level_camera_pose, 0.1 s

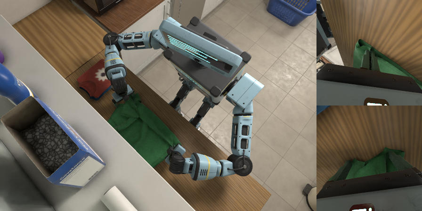R -185 1219 547, 1 100 0, 81 -1 59, 110. L 111 1215 255, 2 83 56, -63 44 -64, 2. Base. Camera 2134, 2 92 39, 100 -2 0
R454805387501600500581499559110 L528804314502583556437544436002 B500500500

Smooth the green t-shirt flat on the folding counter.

R453803387500600500581500559110 L528803314502583556437544436000
